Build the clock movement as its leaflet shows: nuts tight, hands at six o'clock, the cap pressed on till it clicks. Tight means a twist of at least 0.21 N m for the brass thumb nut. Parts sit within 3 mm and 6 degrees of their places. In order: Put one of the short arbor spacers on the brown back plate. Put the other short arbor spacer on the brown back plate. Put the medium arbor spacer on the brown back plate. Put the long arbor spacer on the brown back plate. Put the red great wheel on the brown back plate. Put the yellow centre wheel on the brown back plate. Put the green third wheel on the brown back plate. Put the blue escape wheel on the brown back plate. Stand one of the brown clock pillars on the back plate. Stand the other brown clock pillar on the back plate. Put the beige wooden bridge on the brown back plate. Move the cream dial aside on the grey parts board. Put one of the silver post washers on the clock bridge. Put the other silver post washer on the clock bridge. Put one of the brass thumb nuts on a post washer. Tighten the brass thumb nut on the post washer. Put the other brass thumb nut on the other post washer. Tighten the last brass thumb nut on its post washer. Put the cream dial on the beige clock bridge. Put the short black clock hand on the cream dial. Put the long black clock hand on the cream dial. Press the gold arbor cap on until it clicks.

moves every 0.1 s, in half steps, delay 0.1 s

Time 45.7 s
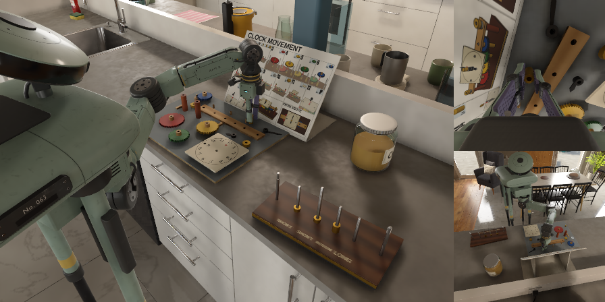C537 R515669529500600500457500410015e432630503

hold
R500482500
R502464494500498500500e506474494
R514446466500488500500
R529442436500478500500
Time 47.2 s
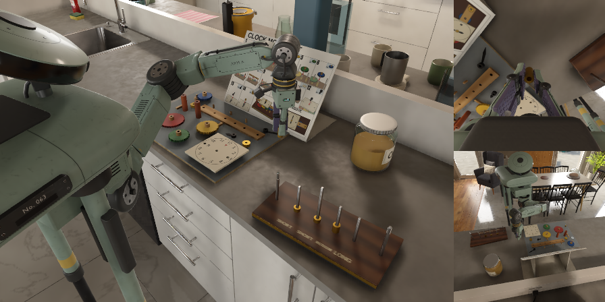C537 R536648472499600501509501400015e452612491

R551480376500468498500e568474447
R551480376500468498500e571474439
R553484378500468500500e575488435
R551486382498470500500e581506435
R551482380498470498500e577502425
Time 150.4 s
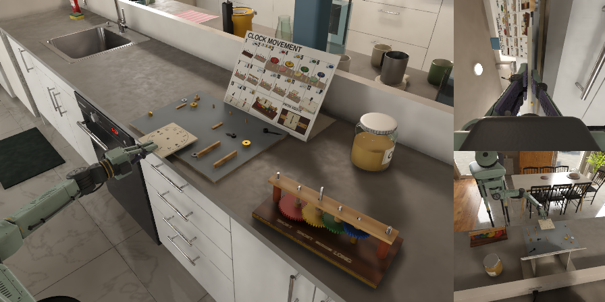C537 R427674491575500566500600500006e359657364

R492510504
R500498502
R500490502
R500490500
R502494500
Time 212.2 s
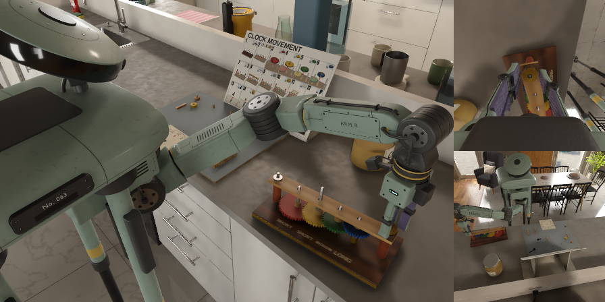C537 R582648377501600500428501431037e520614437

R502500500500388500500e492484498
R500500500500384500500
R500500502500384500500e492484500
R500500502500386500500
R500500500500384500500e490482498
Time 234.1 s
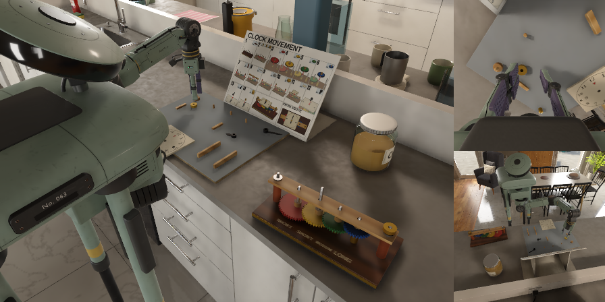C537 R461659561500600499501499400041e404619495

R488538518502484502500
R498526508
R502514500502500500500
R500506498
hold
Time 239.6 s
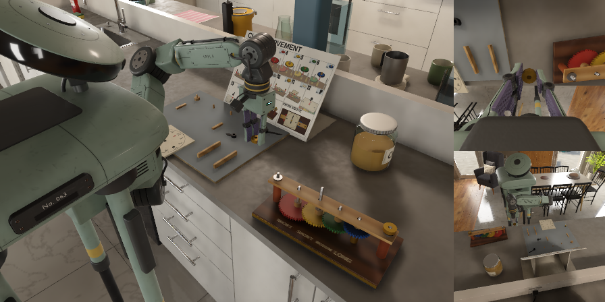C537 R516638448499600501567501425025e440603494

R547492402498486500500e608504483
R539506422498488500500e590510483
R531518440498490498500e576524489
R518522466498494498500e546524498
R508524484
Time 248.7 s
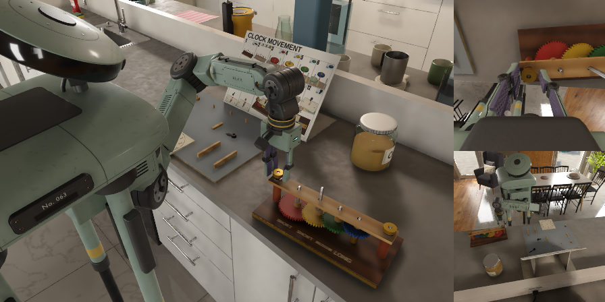C537 R527648425500600500578500438037e469607491

R500500500500384500500e492490498
R500500500500400500500
R500500500500446500500
R500498500500482500500
hold
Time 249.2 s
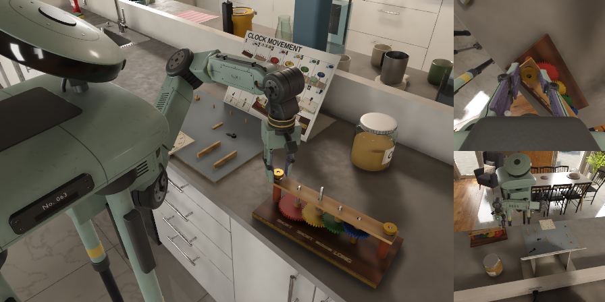C537 R527648425500600500598500520037e467604490

hold
R500500500500502500485
hold
R500500500500500500500
hold
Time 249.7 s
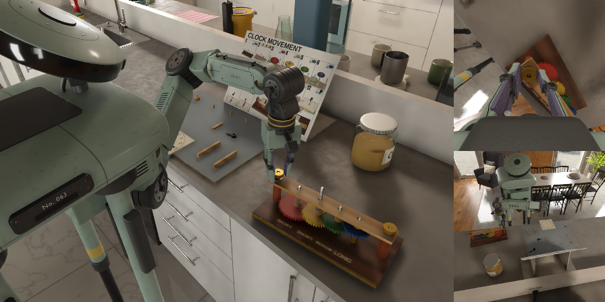C537 R527648425500600500598500521029e467604490

hold
hold
R502500500500518500500
R502502500500562500500
R502502500500598498500
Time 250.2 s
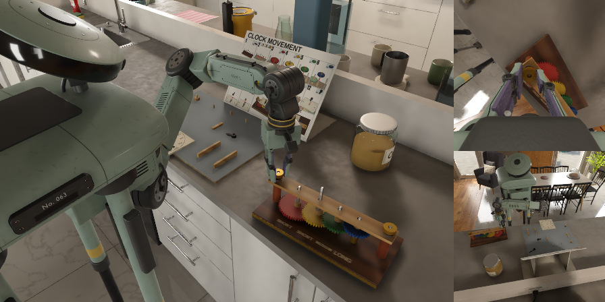C537 R527648425500600500599500517025e467604490

R502502500500614500500
R502502500500616500500e530542506
R502502500500616500500e510514502
R502502500500616498500e504506500
R502502498500616498500e500502500
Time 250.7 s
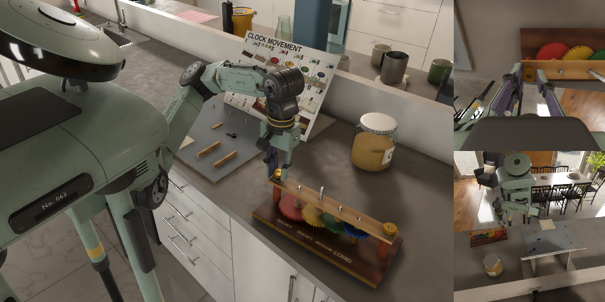C537 R527648425499600500568500426025e475615492

R502502498500620500500e500500500
R502502498500618500500e504504500
R502502498500616500500e504504500
R504502496500616500500e498496500
R504502496500618500500e498496500
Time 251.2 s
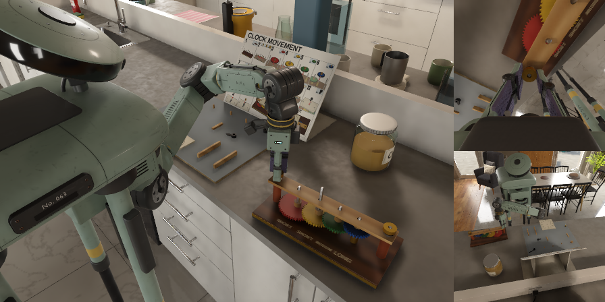C537 R527648425500600501469501405025e475616493

R502502496498618500500e504506500
R502502496498618500500e504506500
R502502496498620500500e498498500
R502502496498618500500e496494500
R502502496498616500500e504504500
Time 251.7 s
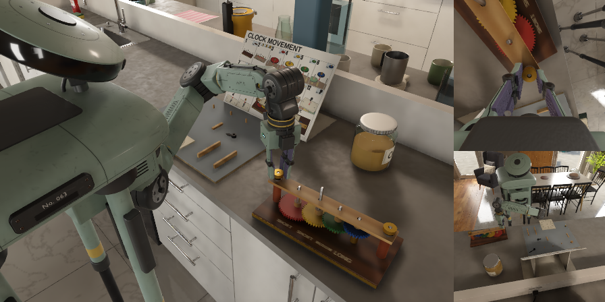C537 R527648425500600501402500482025e475616493

R502502496500616500500e506508500
R500502496500616500500e502504500
R500502496500618500500e496496500
R500502496500618500500e500500500
R500502498500618500500e502502500
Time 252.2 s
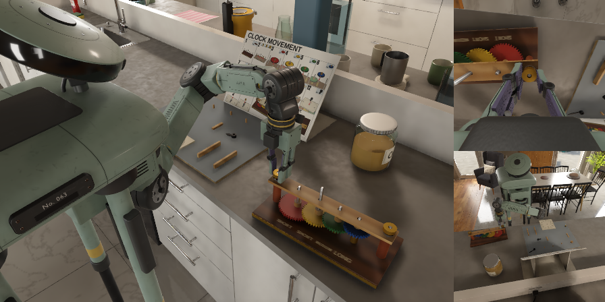C537 R527648425501600501436500577025e475616493

R500502498500618502500e500500500
R500500498500618502500e504504500
R498500500500616500500e504508502
R498500500500598500500e510516502
R500500500500556500500
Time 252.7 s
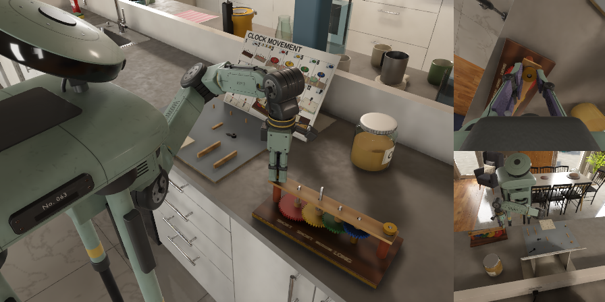C537 R527648425501600500537500593025e475617493

hold
hold
R500500502500500500514
R500500502500500500512
hold
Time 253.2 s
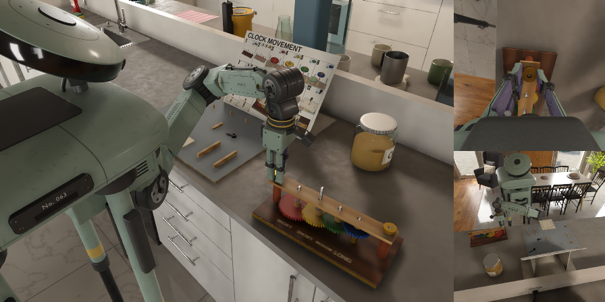C537 R527648425501600499558500581026e477619493

hold
R500500498500496500500
R500500500500462500500
R498500500500418500500e468454496
R498500502500392500500e456438492
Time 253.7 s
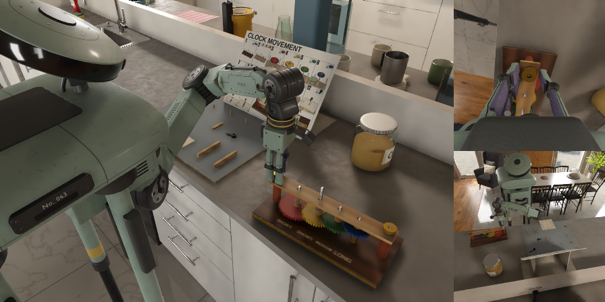C537 R527648425501600500549500587038e476618493

R498500500500384500500
R500500500500384500500e478470494
R500500500498384500500e494494498
R500500500498384500500e504508502
R500500500500384500500e502502500
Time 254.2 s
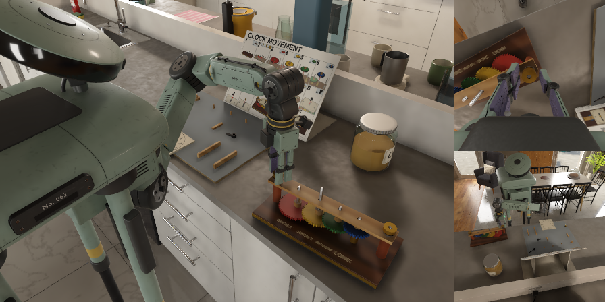C537 R527648425500600500450500587037e468607491

R500500498500386500500e500498500
R500500498500386500500e500498500
R500500500500382500500e502500500
R500500500500384500500e506504500
R500500500500384500500e500498498
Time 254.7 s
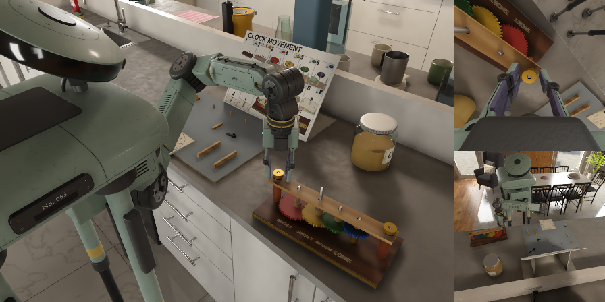C537 R527648425500600500400500498037e469607491

R500500500500384500500e498496498
R500498500500384500500e502502500
R500498500500386500500e504504500
R500500500500384500500e502504502
R500500500500384500500e496496500
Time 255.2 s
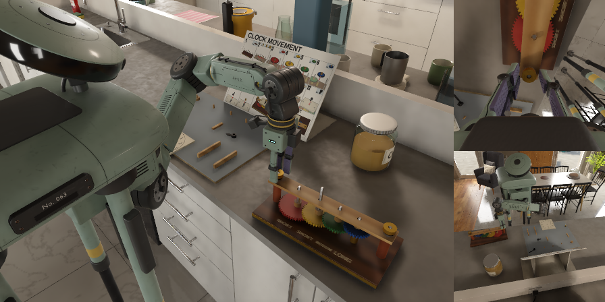C537 R527648425500600501453500412037e469608491

R502500500500384500500e498498500
R502500500500384500500e502504502
R500500500498384500500e502504502
R500500500500386500500e500502502
R500502500500384500500e496498500
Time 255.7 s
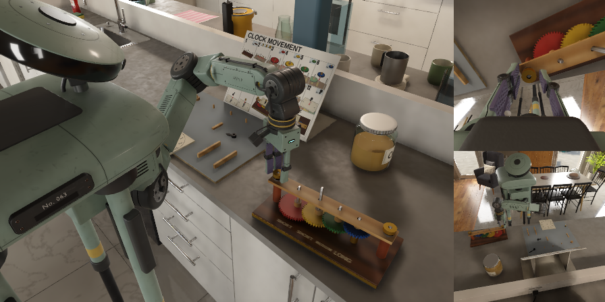C537 R527648425500600500554500416037e469608491

R500502498500384500500e498500500
R500500500500384500500e498498500
R500500500500390500500e492490498
R500500500500422500500
R498500500500468500500
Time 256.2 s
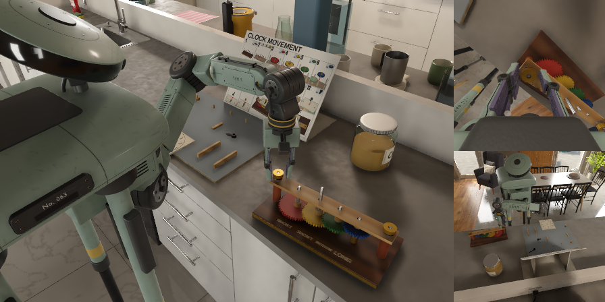C537 R527648425500600500600500506037e468606491

hold
hold
R502500500500500500500
hold
R500500500500500500485
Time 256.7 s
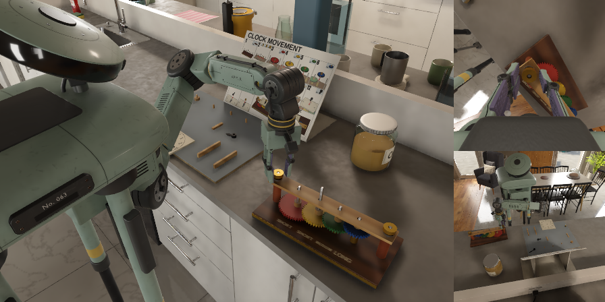C537 R527648425500600500598500521038e467605490

hold
hold
hold
hold
hold
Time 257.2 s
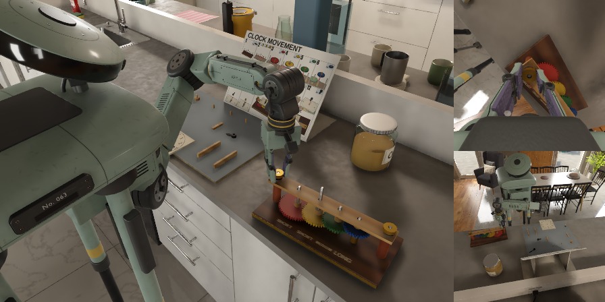C537 R527648425500600500598500521026e467605490

R500500500500518500500
R500500500500562500500
R500500500500598500500
R502500500500614500500
R502500500500614500500e524536506
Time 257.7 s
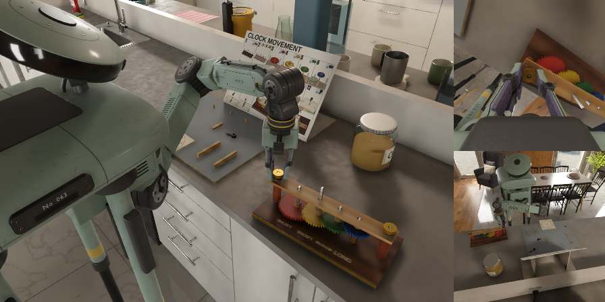C537 R527648425500600500596500471025e472612492

R502500500500616500500e502504502
R502500500500614500500e498496500
R502500500500616500500e502502500
R502500500500616500500e500500500
R502500500500614500500e500500500
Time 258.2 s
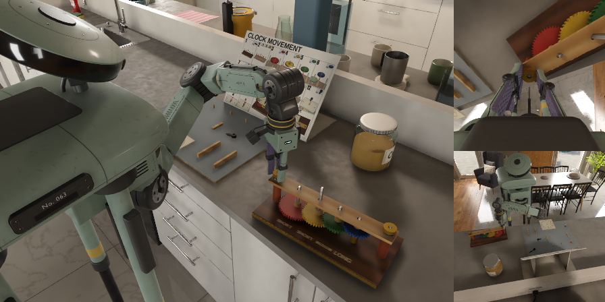C537 R527648425500600500520500402025e475616493

R502500500500616500500e498498500
R502500500500618500500e500498500
R502500498500614500500e498494498
R502500498500614500500e500498500
R502500498500616500500e504504500
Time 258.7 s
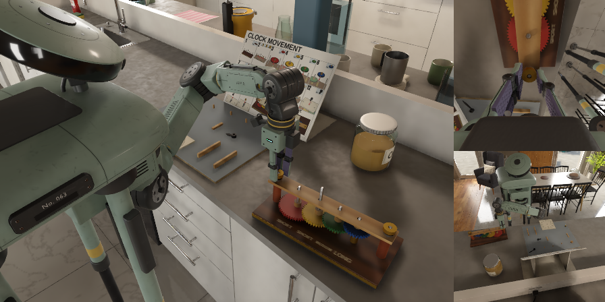C537 R527648425500600500424500435025e475616493

R502500498500616500500e502502500
R500500498500616500500e494492500
R500500498500614500500e496494500
R500500498500616500500e502504500
R500500496500616500500e502504500
